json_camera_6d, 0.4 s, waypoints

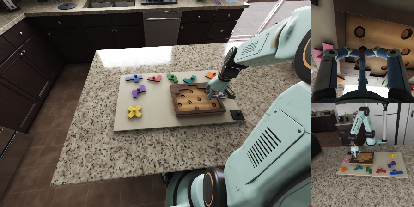R 319 -39 621, 0 54 84, -97 -22 14, 13, tips 0 -15 133, 13 7 132, -13 7 132. Base. Camera 554, 0 -54 -84
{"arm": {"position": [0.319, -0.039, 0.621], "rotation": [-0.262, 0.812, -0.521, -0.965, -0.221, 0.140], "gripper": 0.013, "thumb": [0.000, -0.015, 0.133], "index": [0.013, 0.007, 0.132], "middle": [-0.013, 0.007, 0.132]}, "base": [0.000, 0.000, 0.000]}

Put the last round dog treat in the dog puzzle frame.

{"arm": {"position": [0.318, -0.037, 0.623], "rotation": [-0.262, 0.813, -0.520, -0.965, -0.221, 0.142], "gripper": 0.000, "thumb": [0.000, -0.011, 0.130], "index": [0.009, 0.006, 0.130], "middle": [-0.008, 0.003, 0.129]}, "base": [0.000, 0.000, 0.000]}
